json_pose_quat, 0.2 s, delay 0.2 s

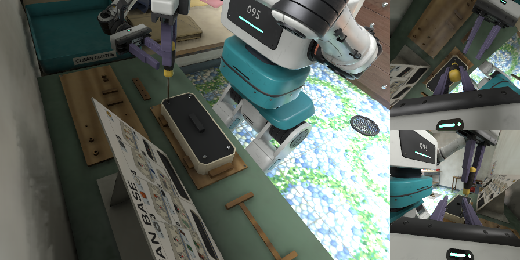R 353 -123 144, -25 97 -7, 97 25 0, 44. L 375 -46 208, -1 0 -100, -68 -73 0, 29. Base. Camera 671 467 583, -42 -52 -74, -83 55 9
{"right": {"position": [0.353, -0.123, 0.144], "rotation": [0.540, -0.448, -0.578, -0.417], "gripper": 0.044}, "left": {"position": [0.375, -0.046, 0.208], "rotation": [0.000, 0.930, -0.368, -0.003], "gripper": 0.029}, "base": [0.000, 0.000, 0.000]}

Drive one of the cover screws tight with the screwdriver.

{"right": {"rotation": [0.539, -0.448, -0.579, -0.417]}, "left": {"position": [0.374, -0.046, 0.211], "rotation": [0.000, 0.930, -0.368, -0.002], "gripper": 0.000}}
